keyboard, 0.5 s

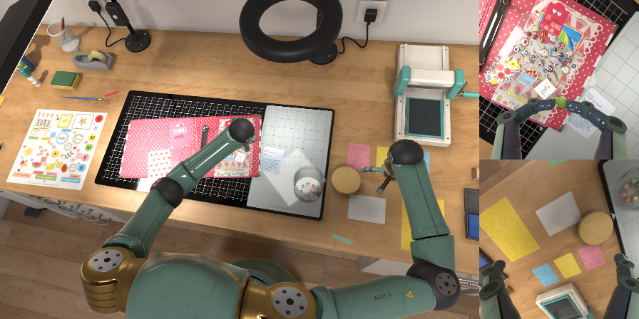R 240 857 288, 0 100 0, -81 0 58, 83, tips 0 -61 89, 0 61 90. L -129 929 456, -10 97 23, 94 1 35, 10, tips 0 12 85, 0 -9 85. Camera 1005, -14 91 40, 99 15 0

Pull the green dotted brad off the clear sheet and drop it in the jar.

R> d1 L> d66 r31 s46 i1 e7 x10 thumb 0 0 3 index 0 -2 4
